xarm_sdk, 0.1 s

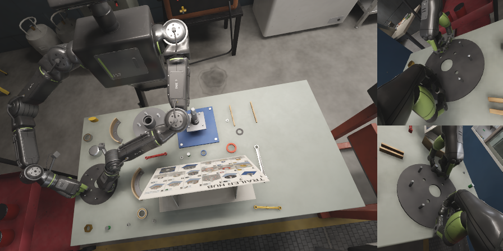R 476 -348 851, 1 0 -100, 49 87 0, 0, tips 19 39 106, 19 56 108, 6 44 67, -10 40 59, -21 40 53. L 473 -197 855, 1 0 -100, -54 84 0, 2, tips 18 -34 106, 19 -57 108, 6 -44 64, -10 -41 57, -21 -41 52. Base. Camera 653 248 1761, -41 -5 -91, 13 99 -11
right.set_servo_cartesian([476.0, -347.9, 850.9, 179.8, 0.9, 150.4])
right.set_gripper_position(0)
right.move_thumb(18.6, 39.3, 105.9)
right.move_index(19.4, 55.9, 108.1)
right.move_middle(6.3, 43.6, 66.7)
right.move_ring(-9.6, 39.9, 58.6)
right.move_little(-21.1, 39.9, 52.8)
left.set_servo_cartesian([473.5, -196.7, 855.1, -179.7, 0.4, -147.3])
left.set_gripper_position(20)
left.move_thumb(17.9, -33.6, 106.3)
left.move_index(19.2, -57.5, 108.4)
left.move_middle(6.2, -44.3, 63.7)
left.move_ring(-10.2, -40.8, 57.1)
left.move_little(-21.5, -40.9, 51.9)
base.move(0.0, 0.0, 0.0)

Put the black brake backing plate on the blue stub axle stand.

right.set_servo_cartesian([475.8, -347.9, 851.5, 179.9, 0.9, 150.4])
right.move_thumb(18.9, 45.5, 102.0)
right.move_index(20.3, 48.9, 104.1)
right.move_middle(6.3, 43.7, 64.5)
right.move_ring(-9.6, 40.9, 57.4)
right.move_little(-21.1, 40.8, 51.4)
left.set_servo_cartesian([473.6, -196.7, 855.8, -179.8, 0.4, -147.3])
left.set_gripper_position(0)
left.move_thumb(18.6, -40.7, 102.9)
left.move_index(20.3, -48.5, 103.9)
left.move_middle(6.3, -44.7, 62.2)
left.move_ring(-10.1, -41.7, 56.2)
left.move_little(-21.4, -41.7, 51.1)
base.move(0.1, -0.1, 0.0)
